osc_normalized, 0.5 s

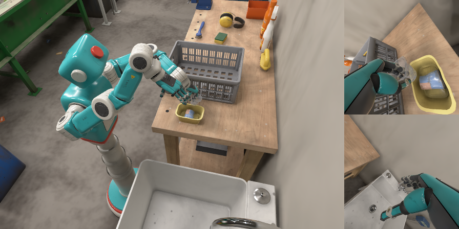R 411 -65 1308, 0 0 -100, 100 0 0, 63, tips 10 -8 81, 14 69 82, 3 70 83, -8 70 80, -19 69 68. L 418 202 1021, -12 -7 -99, -87 -47 14, 2, tips 11 -25 82, 17 -37 83, 4 -37 83, -7 -27 38, -14 -27 34. Camera 548 -521 1802, -20 61 -77, 97 24 -5

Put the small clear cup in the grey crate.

[-0.001, 0.002, 0.001, 0.000, 0.000, 0.000, -1.00, 0.000, 0.000, 0.000, 0.000, 0.000, 0.000, 0.000, 0.000, 0.000, 0.000, 0.000, 0.000, 0.000, 0.000, 0.000, -0.075, 0.475, 0.494, 0.027, -0.004, 0.211, 1.00, -0.007, 0.005, 0.005, -0.003, 0.003, -0.006, 0.000, 0.000, 0.000, 0.000, -0.006, -0.006, 0.000, 0.000, 0.000]
